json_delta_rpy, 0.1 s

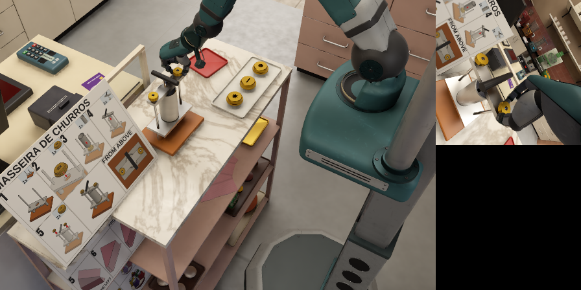R 591 7 213, 3 -21 -98, 96 29 -4, 12, tips 16 27 124, 17 64 125, 7 45 63. Base. Camera -27 812 1135, 32 -53 -78, -86 -51 0

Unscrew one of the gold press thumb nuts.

{"arm": {"grip": 0.00}}
